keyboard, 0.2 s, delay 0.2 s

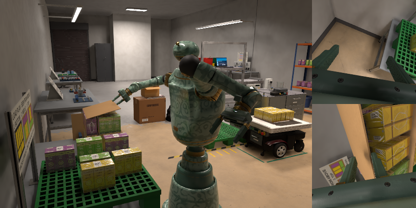R -337 404 1864, -77 57 -30, 52 82 21, 34. L 270 323 878, -63 66 -42, -56 0 83, 110. Base. Camera 838, 0 22 98, 100 0 0

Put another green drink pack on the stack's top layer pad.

R> d1 f20
